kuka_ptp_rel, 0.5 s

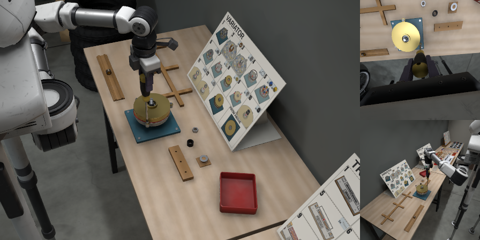R joints -96 103 68 130 66 98 134, 537 154 1084, 0 0 -100, 14 -99 0, 31. Torso joints 669. Base. Camera 248 -831 1982, 26 64 -72, 93 -36 3

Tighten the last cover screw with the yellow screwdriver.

PTP_REL {A1 0.71, A2 -0.09, A3 -2.13, A4 -1.04, A5 -1.07, A6 1.77, A7 13.71}
GRIP(0.0)
